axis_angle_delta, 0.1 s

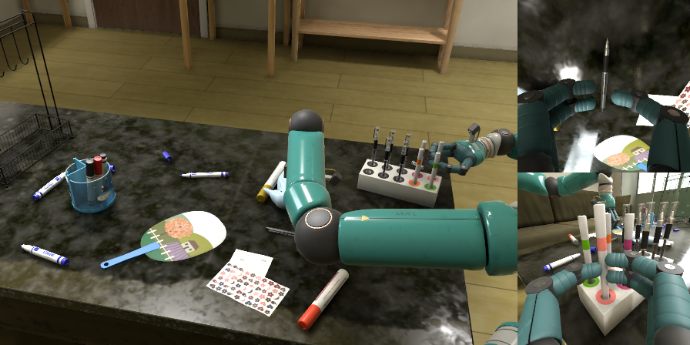R 553 -125 547, 19 98 0, 98 -19 0, 3, tips 0 -10 129, 12 9 130, -12 10 130. L 640 253 515, 1 0 -100, -57 82 -1, 17, tips 0 18 130, 12 -17 131, -12 -17 131. Base. Camera -35 905 1277, 65 -51 -57, -62 -79 0

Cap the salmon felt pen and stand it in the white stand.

right position: 0.0 0.0 -0.6; rotation: 0.23 0.91 0.36 0.1; gripper: 0.0; thumb: 0.0 1.4 -0.9; index: 0.0 -1.3 -0.8; middle: 0.0 -1.3 -0.8
left thumb: 0.0 0.0 -0.1; index: 0.0 0.0 0.0; middle: 0.0 0.0 0.0
base: 0.0 0.0 0.0
